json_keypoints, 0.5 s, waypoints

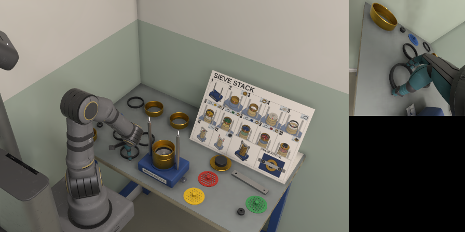R 371 84 12, 1 0 -100, 71 70 1, 69, tips 13 -2 105, 18 80 106, 3 81 105. Base. Camera -506 -713 1207, 63 42 -65, 56 -83 1
{"arm": {"points": [370.2, 83.6, 131.7, 338.9, 52.7, 11.4, 402.7, 115.2, 12.0], "thumb": [12.9, -1.6, 104.8], "index": [17.8, 79.9, 105.6], "middle": [2.9, 80.6, 105.1]}, "base": [0.0, 0.0, 0.000]}

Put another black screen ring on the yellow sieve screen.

{"arm": {"points": [371.4, 83.9, 158.2, 345.0, 58.0, 38.1, 398.4, 110.1, 38.3], "thumb": [13.2, 21.0, 105.3], "index": [16.9, 64.5, 106.5], "middle": [3.2, 70.0, 105.0]}, "base": [0.3, 0.2, 0.000]}
